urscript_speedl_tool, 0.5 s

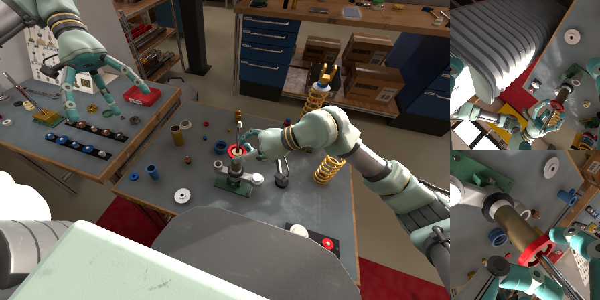R 59 451 344, -64 73 24, -69 -69 23, 55, tips 0 28 103, 33 20 147, -34 20 147. L -252 261 341, 41 74 -54, -45 68 59, 142, tips 0 82 147, 71 -41 147, -71 -41 147. Base. Head 19 51. Camera 1366, 0 78 63, 100 0 0

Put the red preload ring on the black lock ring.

speedl(in_tool([0.001, -0.038, 0.036, 0.00, 0.00, 0.00]), a=5) # right
rq_move(183) # right
set_thumb([0.000, 0.000, 0.000]) # right
set_index([0.000, 0.000, 0.000]) # right
set_middle([0.000, 0.000, 0.000]) # right
speedl(in_tool([0.000, 0.000, 0.000, 0.00, 0.00, 0.00]), a=5) # left
rq_move(0) # left
set_thumb([0.000, 0.000, 0.000]) # left
set_index([0.000, 0.000, 0.000]) # left
set_middle([0.000, 0.000, 0.000]) # left
set_base([0.000, 0.000, 0.000])
set_head([0.00, 0.00])
